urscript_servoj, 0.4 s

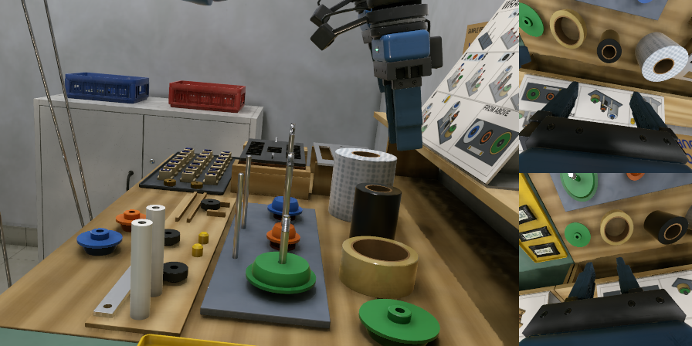R joints 4 33 69 1 -89 -3, 671 -251 217, 21 0 -98, 0 100 0, 40. L joints -28 45 55 -10 -82 28, 686 -67 269, 35 0 -94, 0 100 0, 93. Torso joints 832. Base. Camera 525 -860 303, -5 97 -24, 99 7 8
servoj([0.0653, 0.5689, 1.1959, 0.0170, -1.5549, -0.0602]) # right
rq_move(146) # right
servoj([-0.4910, 0.7772, 0.9571, -0.1675, -1.4231, 0.4899]) # left
rq_move(1) # left
set_torso([0.832])
set_base([0.000, 0.000, 0.0000])

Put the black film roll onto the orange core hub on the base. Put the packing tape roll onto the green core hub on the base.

servoj([0.0664, 0.5702, 1.2044, 0.0171, -1.5654, -0.0615]) # right
servoj([-0.4907, 0.7783, 0.9658, -0.1679, -1.4324, 0.4882]) # left
set_torso([0.822])
set_base([0.000, 0.000, -0.0001])
